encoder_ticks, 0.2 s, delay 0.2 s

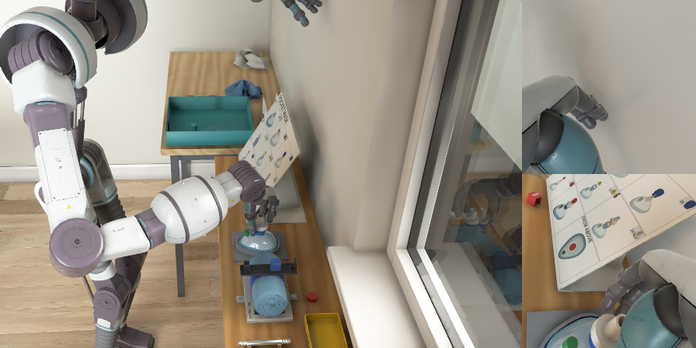R joints 39 45 -47 111 67 -62 -26, 554 -104 90, 2 2 -100, 33 94 2, 56, tips 21 20 153, 34 96 154, 9 96 155. L joints -25 147 53 129 -111 95 6, 624 168 637, 82 -6 -57, -11 -99 -4, 119, tips 21 13 152, 30 -130 154, 6 -130 154. Torso joints 560. Camera 773 -1442 1131, -14 83 -54, 98 19 4
2494,2559,1514,3308,2815,1346,1751,56,21,20,153,34,96,154,9,96,155,1763,3720,2646,3514,780,3127,2114,119,21,13,152,30,-130,154,6,-130,154,560

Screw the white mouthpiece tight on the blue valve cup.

2623,2487,1441,3139,3088,1105,1216,56,21,20,153,34,96,154,9,96,155,1765,3718,2646,3515,780,3127,2113,119,21,13,152,30,-130,154,6,-130,154,560
